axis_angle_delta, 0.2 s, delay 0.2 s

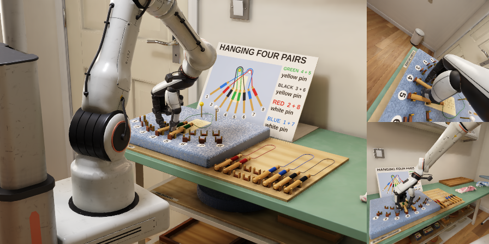R 496 313 72, 2 0 -100, -7 100 0, 10, tips 21 44 176, 22 89 178, 9 62 102, -14 57 93, -31 56 81. Camera -602 -1125 713, 60 73 -33, 78 -63 0

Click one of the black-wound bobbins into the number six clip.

position: 0.0 -0.1 0.6; gripper: 1.1; thumb: 0.0 0.0 0.0; index: 0.0 0.0 0.0; middle: 0.0 0.0 0.3; ring: -0.1 0.0 0.0; little: 0.1 -0.1 0.3
